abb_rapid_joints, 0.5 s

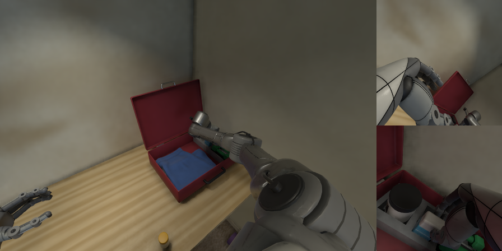R joints 36 50 -37 50 27 -77 102, 635 -702 915, 2 -1 -100, -7 -100 1, 21, tips 16 32 134, 25 68 135, 7 69 136, -11 63 132. L joints 36 66 -60 126 104 13 48, 556 90 1169, -7 -100 0, -100 7 -3, 59, tips 12 -13 134, 25 -88 136, 7 -88 135, -11 -89 132. Torso joints 883. Base. Head -41 36. Camera 122 -59 1598, 61 -54 -58, -66 -75 0
T_ROB_R: MoveAbsJ [35.8,50.1,-37.3,50.2,26.7,-76.8,102.3], vmax, fine, tool0;
T_ROB_R: g_MoveTo 20.8;
T_ROB_R: Set_thumb [15.5,31.8,133.8];
T_ROB_R: Set_index [25.3,68.5,135.4];
T_ROB_R: Set_middle [6.7,69.0,135.5];
T_ROB_R: Set_ring [-11.4,63.4,131.5];
T_ROB_L: MoveAbsJ [36.2,66.3,-59.7,126.2,103.8,12.8,47.6], vmax, fine, tool0;
T_ROB_L: g_MoveTo 59.0;
T_ROB_L: Set_thumb [12.4,-13.2,134.3];
T_ROB_L: Set_index [25.0,-88.4,135.5];
T_ROB_L: Set_middle [6.7,-88.5,135.4];
T_ROB_L: Set_ring [-11.1,-88.8,131.5];
Set_torso [883.5];
Set_base [0.0,0.0,0.0];
Set_head [-41.3,35.5];

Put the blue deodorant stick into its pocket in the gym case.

T_ROB_R: MoveAbsJ [36.0,49.0,-37.8,47.7,26.3,-75.0,102.3], vmax, fine, tool0;
T_ROB_R: g_MoveTo 6.2;
T_ROB_R: Set_thumb [11.5,50.0,127.8];
T_ROB_R: Set_index [23.9,57.5,132.1];
T_ROB_R: Set_middle [5.8,61.7,132.4];
T_ROB_L: g_MoveTo 59.1;
T_ROB_L: Set_thumb [12.8,-13.0,134.4];
T_ROB_L: Set_index [25.0,-88.3,135.5];
T_ROB_L: Set_ring [-11.1,-89.0,131.5];
Set_head [-41.2,35.5];
